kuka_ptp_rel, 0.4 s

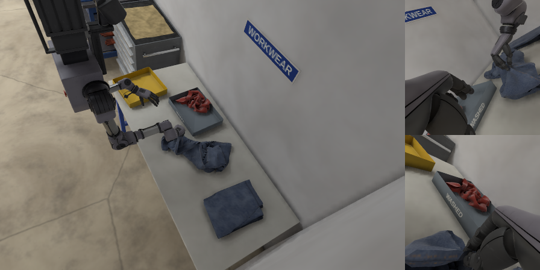R joints 1 0 91 31 -55 -44, 492 -187 909, 14 10 -98, 81 56 17, 0, tips 13 38 125, 21 50 125, 5 51 126, -11 47 122, -28 48 109. L joints -18 -10 115 40 -57 -59, 401 92 974, 32 -28 -91, -68 60 -42, 96, tips 15 12 123, 26 -105 124, 5 -106 125, -16 -106 122, -40 -102 103. Torso joints 655. Base. Camera -58 -1071 2415, 39 43 -81, 86 -48 16

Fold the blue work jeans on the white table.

R: GRIP(35.0)
R: SET_thumb({thumb_x -5.2, thumb_y -62.2, thumb_z 20.3})
R: SET_index({index_x 5.0, index_y 53.1, index_z 12.5})
R: SET_middle({middle_x 0.0, middle_y 41.0, middle_z 7.2})
R: SET_ring({ring_x -3.2, ring_y 37.4, ring_z 1.8})
R: SET_little({little_x -6.8, little_y 31.3, little_z 2.0})
